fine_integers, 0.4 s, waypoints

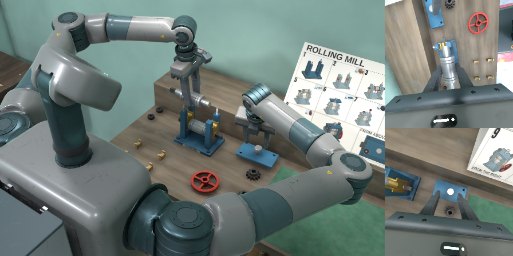R 704 -114 95, 35 7 -93, 18 -98 -1, 56. L 664 122 207, 12 -5 -99, -99 1 -12, 42. Base. Camera -285 -491 1008, 65 42 -64, 55 -84 1
70373,-11397,9484,-30390,-2717,-5659,5568,66418,12231,20661,-21636,22032,-1867,4239,0,0,0

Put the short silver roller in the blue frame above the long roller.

70815,-12040,8890,-30354,-2860,-5762,5268,68964,10254,16998,-21887,22263,-1384,3241,1,-6,-5
